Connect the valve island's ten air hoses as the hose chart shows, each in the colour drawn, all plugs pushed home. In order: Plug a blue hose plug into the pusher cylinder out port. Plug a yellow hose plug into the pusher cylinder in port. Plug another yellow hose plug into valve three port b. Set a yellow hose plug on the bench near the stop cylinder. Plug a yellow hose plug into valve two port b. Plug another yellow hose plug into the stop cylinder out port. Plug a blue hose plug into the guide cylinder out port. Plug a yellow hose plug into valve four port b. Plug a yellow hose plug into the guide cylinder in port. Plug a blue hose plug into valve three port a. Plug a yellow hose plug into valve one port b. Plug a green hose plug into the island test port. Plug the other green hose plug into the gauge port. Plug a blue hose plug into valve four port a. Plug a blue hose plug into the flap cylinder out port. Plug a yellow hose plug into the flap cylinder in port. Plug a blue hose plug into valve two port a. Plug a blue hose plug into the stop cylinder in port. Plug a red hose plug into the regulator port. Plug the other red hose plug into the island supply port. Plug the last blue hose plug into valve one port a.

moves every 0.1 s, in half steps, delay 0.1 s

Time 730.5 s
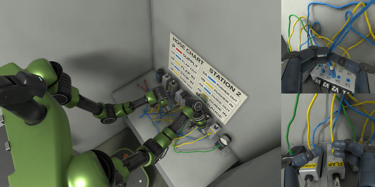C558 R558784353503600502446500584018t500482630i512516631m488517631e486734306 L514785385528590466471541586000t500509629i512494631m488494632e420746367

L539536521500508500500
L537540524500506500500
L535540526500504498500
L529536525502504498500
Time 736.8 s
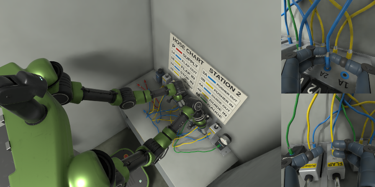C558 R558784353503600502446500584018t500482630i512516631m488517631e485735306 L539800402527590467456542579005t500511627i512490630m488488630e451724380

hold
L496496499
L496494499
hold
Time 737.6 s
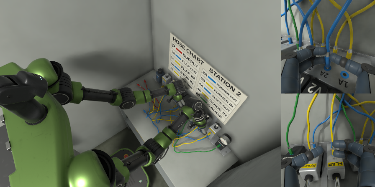C558 R558784353503600502446500584018t500482630i512516631m488517631e485735306 L539800402527590467456542579005t500511627i512490630m488488630e451724379

L498494498500502500500
L498494500
L500494502
L502496502500500500500
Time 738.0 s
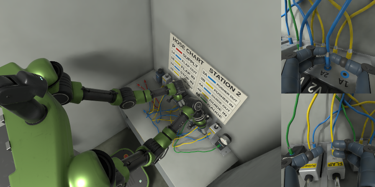C558 R558784353503600502446500584018t500482630i512516631m488517631e485735306 L539800402526590466456542580005t500511627i512490630m488489630e451723380

L504496501
L504496503
L505496505
L507496505
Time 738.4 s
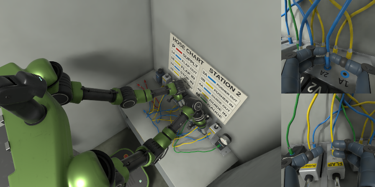C558 R558784353503600502446500584018t500482630i512516631m488517631e485735306 L539800402526590466456542579005t500511627i512490630m488488630e452722380

L509494505
L509494505
L509494507
hold
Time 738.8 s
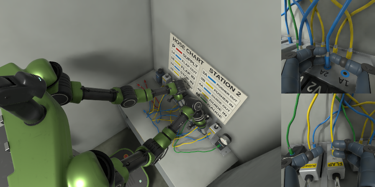C558 R558784353503600502446500584018t500482630i512516631m488517631e486734306 L540800402526591466456542579005t500511627i512490630m488488630e454720381

L509494505
hold
hold
hold
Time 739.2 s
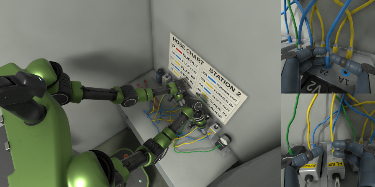C558 R558784353503600502446500584018t500482630i512516631m488517631e486734306 L541800403526591466456542579005t500511627i512489630m488488630e454719381

L504496503
hold
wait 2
L502496502
L500496500
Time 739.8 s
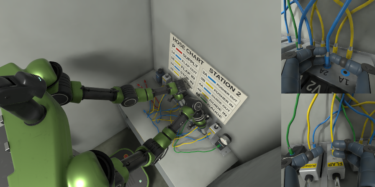C558 R558784353503600502446500584018t500482630i512516631m488517631e486734306 L541800403526591466456542579005t500511627i512489630m488488630e455719381

L498496498
L494496497
hold
hold
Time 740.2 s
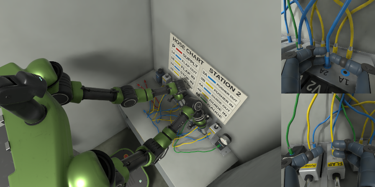C558 R559784353503600502446500584018t500482630i512516631m488517631e486734306 L540800403526590466456542579005t500511627i512490630m488488630e454720381

hold
L496496497
hold
Lt500486491i500511494m500512493
Lt500494496i500504497m500505496
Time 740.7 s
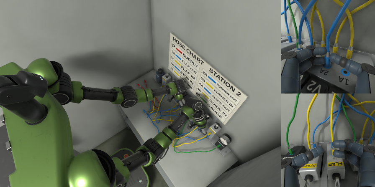C558 R559784353503600502446500584018t500482630i512516631m488517631e485735306 L540800403526590466456542579005t500511627i512489630m488488631e453721381

L496498499t500503501i500497500m500498499
Lt500506502i500494501m500495500
Lt500507502m500495500
Lt500506502i500496500
L498498498t500502501m500499500
hold
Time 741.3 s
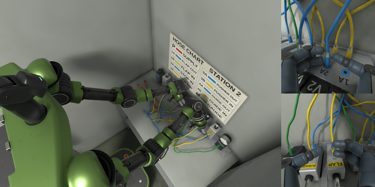C558 R558784353503600502446500584018t500482630i512516631m488517631e485735306 L540800403526590466456542579017t500518629i512484631m488483630e453721381

L494492499t500499500
L486480502502500498500
L478468505501500496500
L474456505503500496500i500501500
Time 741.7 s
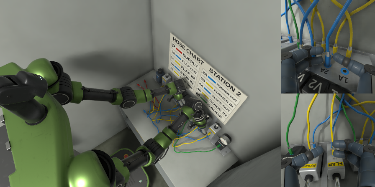C558 R559784353503600502446500584018t500482630i512516631m488517631e485735306 L539798403527591467457542580018t500518630i512483630m488483630e452722380

L476460503501500496500
L484474500
hold
hold
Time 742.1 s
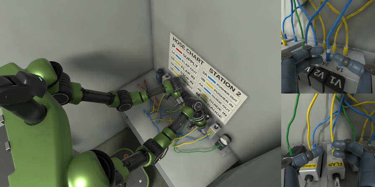C558 R558784353503600502446500584018t500482630i512516631m488517631e485735306 L536792404529590468458542580017t500518630i512484630m488483630e445729379

hold
hold
hold
R500492500 L484488502504496501500i500499500
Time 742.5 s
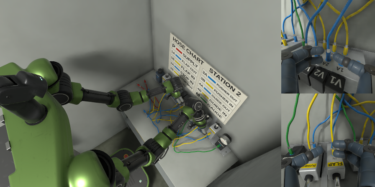C558 R559784353503600502446500584018t500482630i512516631m488517631e486735306 L536792404529590468458542580017t500518630i512484630m488483630e445729379

R506484501 L470480506506490501500t500501499m500499500
R512472502502500498500 L447468513509482505500
R519462504501500496500 L430458519511476507500t500501500i500498500
R521456505501500496500 L423458526513470508500m500499500
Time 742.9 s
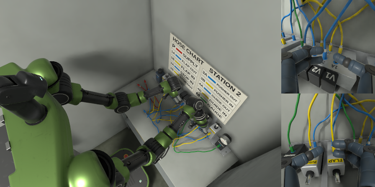C558 R560781354503600503446500584018t500482630i512516631m488517631e486734306 L530789406529592474451538578019t500519629i512483630m488483630e441732378

R523456503501500496500 L422464534513466510500t500501500m500499500
R523456503 L427478543511466511500t500501500m500499500
R523458503502500498500 L430490549509464511500i500499500m500499500
R519462504502500498500 L432498555509464509500t500501500m500499500
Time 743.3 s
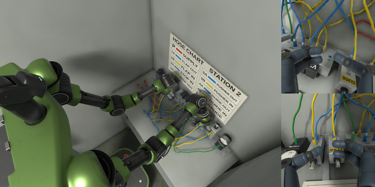C558 R565774355506600504446500584018t500482630i512516631m488517631e489731308 L517783413528595487434529569021t500520629i512481630m488482631e433738376

R514468502502500498500 L435500557509464507500t500501500m500499500
R510476501502500498500 L437502558510464501500
R508482499502500498500 L439504558512464497500t500501500i500499500m500499500
L439504558511464493500
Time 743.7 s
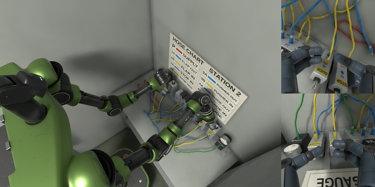C558 R568769355507600505446500584018t500482630i512516631m488517631e492729309 L505783423528596499419524554023t500521629i512481630m488481631e428741378

L441506558509464491500
L443508558505464491500
L447510557503464492500
L448516555499462492500
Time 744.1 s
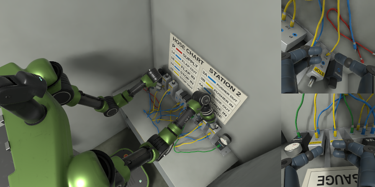C558 R568768355507600505446500584018t500482630i512516631m488517631e492729309 L495785435532594510410527535024t500521629i512480630m488480631e421744379

L452522554497462494500
L454536552494464499500
L458546548490464501500
L465548541488470503500
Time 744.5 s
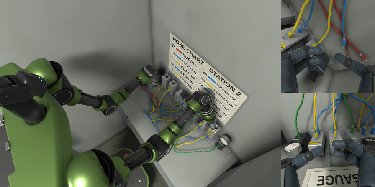C558 R568768355507600505446500584018t500482630i512516631m488517631e492729309 L486790445531594515405530513024t500521629i512480630m488480631e417745382

L472544532489474505500
L481534523493482505500
L488524514494486503500
L493510505
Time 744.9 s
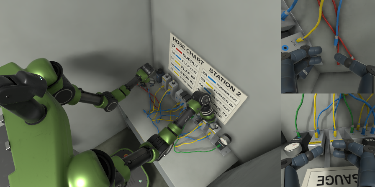C558 R568768355507600505446500584018t500482630i512516631m488517631e492729309 L482798451527595513404527496024t500521629i512480630m488480631e418743386

hold
hold
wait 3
L500500498
hold
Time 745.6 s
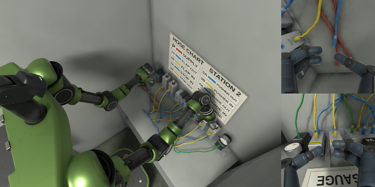C558 R568768355507600505446500584018t500482630i512516631m488517631e492729309 L481799451526596513404527494024t500521629i512480630m488480631e418742387

L502500498
hold
hold
hold
L498500498
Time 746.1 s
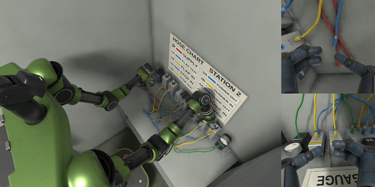C558 R568768355507600505446500584018t500482630i512516631m488517631e492729309 L482799451526596513404527494024t500521629i512480630m488480631e419742388

R498508498e502508504 L498508498e504508503
R498526498e502524504 L498524498e504524503
R498542498e502538502 L498540498e504540503
R500548498e502544502 L500548498e504546503
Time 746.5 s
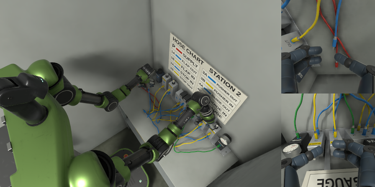C558 R568772355507600505446500584018t500482630i512516631m488517631e492733309 L481803451526596513404527494024t500521629i512480630m488480631e419746388

R500542498e504542503 L500542498e504544503
R500526498e504528503 L500528498e504530503
L498510498
hold
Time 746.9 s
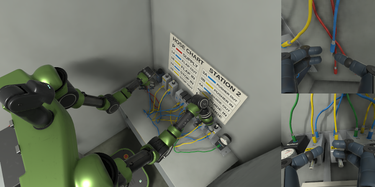C558 R568778355507600505446500584018t500482630i512516631m488517631e492738309 L482809451526596513404527494024t500521629i512480630m488480631e419752388

hold
R498500496
hold
Lt500499500i500501500m500501500
L499498494
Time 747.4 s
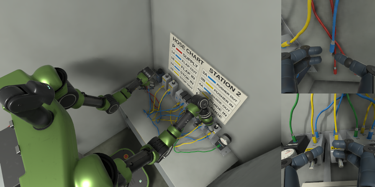C558 R568778355507600505446500584018t500482630i512516631m488517631e492739309 L481809451526596513404527494024t500521629i512480630m488480631e419752387

L500498488500502498500t500497499i500502499m500502499
L501500476501504494500t500496500i500504500m500504500
L502504466501506492500t500498499i500501499m500502499
L503508459499508492500t500496498i500503499m500503499
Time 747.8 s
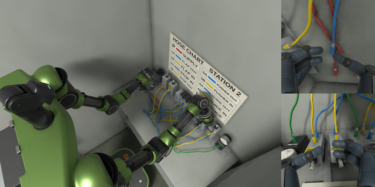C558 R568778355507600505446500584018t500482630i512516631m488517631e492739309 L482810449528595513404529495018t500518629i512483630m488483630e418753386

L505512459497510494500t500499500i500501500m500501500
L505518463494508499500t500497499i500502500m500502500
L504526469491506505500t500501501i500500501m500500501
L503530479487504512500t500498500i500502500m500502500
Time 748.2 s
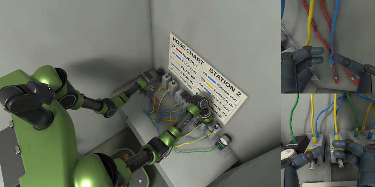C558 R568778355507600505446500584018t500482630i512516631m488517631e492739309 L483813442531595509405531499014t500516628i512484630m488485630e415756382

L503528490488502514500t500501502i500500501m500500501
L501524496490500513500t500501501
L500516498493500511500
L500510498495500509500
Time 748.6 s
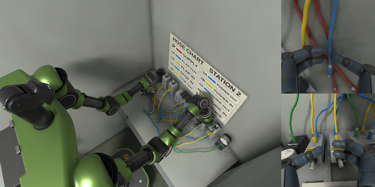C558 R568778355507600505446500584018t500482630i512516631m488517631e492739309 L483818440523597502403523499014t500516629i512484631m488485631e419753385

hold
hold
Lt500499500i500501500m500501500
Lt500495500i500505500m500505500
hold
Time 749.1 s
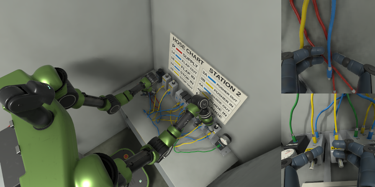C558 R568778355507600505446500584018t500482630i512516631m488517631e492739309 L483819440520598500402520498015t500517629i512484631m488485631e421752386

Lt500495500i500505500m500505500
Lt500495500i500505500m500505500
Lt500495500i500505500m500505500
Lt500495500i500505500m500506500
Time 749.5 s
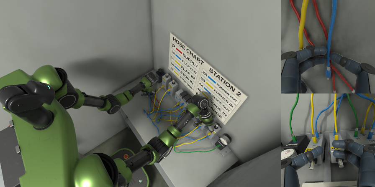C558 R568778355507600505446500584018t500482630i512516631m488517631e492739309 L483819440520598500402520498004t500511630i512490631m488490631e421752386

Lt500498499i500506499m500506499
Lt500499499i500507499m500502499
hold
Lt500498498i500507498
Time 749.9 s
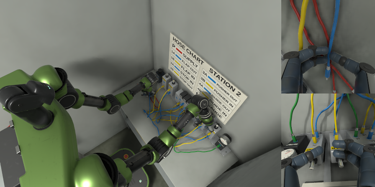C558 R568778355507600505446500584018t500482630i512516631m488517631e492739309 L483819440521598500402521498002t500511631i512493632m488493632e421752386

Lt500495497i500503497m500504498
Lt500492495i500504496m500506496
Lt500490494i500506495m500508496
hold
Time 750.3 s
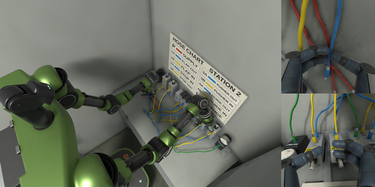C558 R568778355507600505446500584018t500482630i512516631m488517631e492739309 L483819440520598500402520498001t500512631i512494632m488493632e421752386

L496494500502502498500
L496490500503504496500
L492484501505506491500
L492478501507506489500
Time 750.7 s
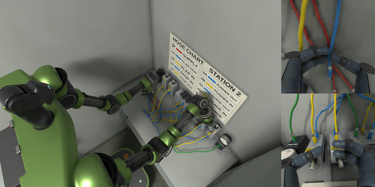C558 R568778355507600505446500584018t500482630i512516631m488517631e492739309 L483818440522598501402522499000t500511630i512494631m488494631e420752386

L490476501509508489500
L490476503509508489500
L492482501
L494486501505504495500
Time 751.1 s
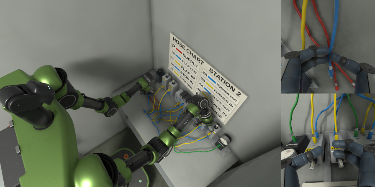C558 R568778355507600505446500584018t500482630i512516631m488517631e492739309 L482815441528596504404528505000t500511630i512494631m488494631e416755383

hold
hold
L500498498500500498500
hold
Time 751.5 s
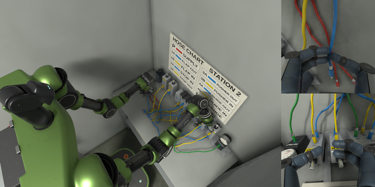C558 R568778355507600505446500584018t500482630i512516631m488517631e492739309 L481813441530595506405530507000t500511630i512494631m488494631e414756382

hold
L498492498500504502500
L500486498503510506500
L502478500503518510500
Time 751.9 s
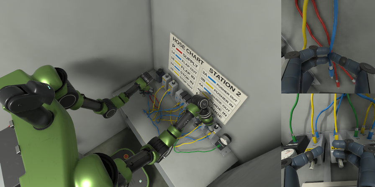C558 R568778355507600505446500584018t500482630i512516631m488517631e492739309 L481813441531595505405530508000t500511630i512494631m488494631e414756382

L504472500506522513500
L506468499506526515500
L506470499506528515500
L506472499506530513500
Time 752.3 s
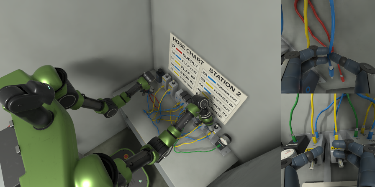C558 R568778355507600505446500584018t500482630i512516631m488517631e492739309 L482809441524597504405523520000t500511630i512494631m488494631e416755382

L506476501505530511500m500506496
L506478501505530509500
L506480503505530509500
L508484501505530507500
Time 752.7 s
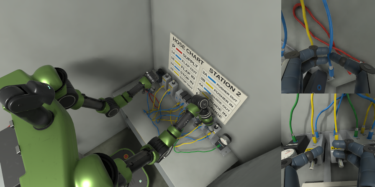C558 R568778355507600505446500584018t500482630i512516631m488517631e492739309 L483804442517598504409515539000t500511630i512494631m488494631e419754382

L510486501505532507500
L512488500505532505500
L512488500505532505500
L514488498504532503500
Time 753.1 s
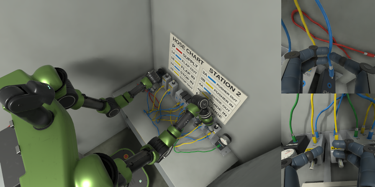C558 R568778355507600505446500584018t500482630i512516631m488517631e492739309 L485802442513599503418509556000t500511630i512494631m488494631e420754382

L514488498504532503500
L514490498504532503500
L514492498504532503500
L514494498504530503500
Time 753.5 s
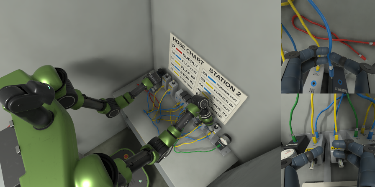C558 R568778355507600505446500584018t500482630i512516631m488517631e492739309 L488800442511599503431505572000t500511630i512494631m488494631e421754381

L516496498504530501500
L516498498504532501500
L516498498504532501500
L514498498504528501500
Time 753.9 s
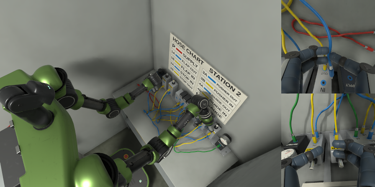C558 R568778355507600505446500584018t500482630i512516631m488517631e492739309 L491800442510599504446502584000t500511630i512494631m488494631e421754380

L512498500504524500500
L508498499502518500500
L504498500502512500500
hold
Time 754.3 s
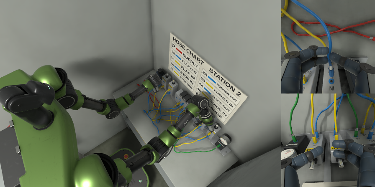C558 R568778355507600505446500584018t500482630i512516631m488517631e492739309 L493800442510599504460500592000t500511630i512494631m488494631e421754379

L500498500500504500500
hold
hold
hold
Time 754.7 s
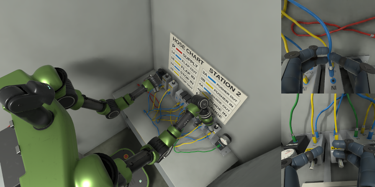C558 R568778355507600505446500584018t500482630i512516631m488517631e492739309 L494799442510599504463500593000t500511630i512494631m488494631e421754379

L500502502500498500500
L505504505
L509502509
L511500509
L511498507
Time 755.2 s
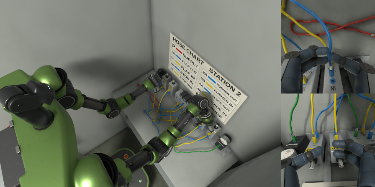C558 R568778355507600505446500584018t500482630i512516631m488517631e492739309 L495800443510599504462500593000t500511630i512494631m488494631e422753380

L509498505
L506500503
L506498503
L506498503
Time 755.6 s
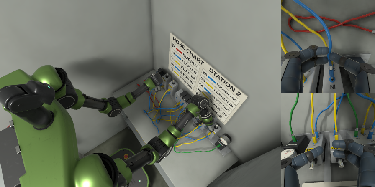C558 R568778355507600505446500584018t500482630i512516631m488517631e492739309 L497800445510599504462500593000t500511630i512494631m488494631e424752381

L506498503
L506498503
L506498503
L504496503
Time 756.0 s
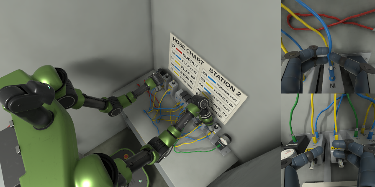C558 R568778355507600505446500584018t500482630i512516631m488517631e492739309 L498800445510599504462500593000t500511630i512494631m488494631e425751382

hold
hold
hold
hold
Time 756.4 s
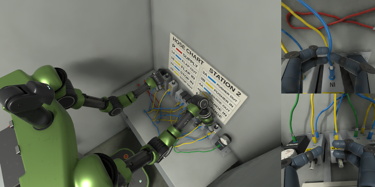C558 R568778355507600505446500584018t500482630i512516631m488517631e492739309 L499800446510599504462500592000t500511630i512494631m488494631e426751383

L502498500502498500500
L502498502t500494496i500504497m500503497
L504498503500494498500t500500498i500498498m500497499
L507498507500492498500t500501499i500496499m500495500
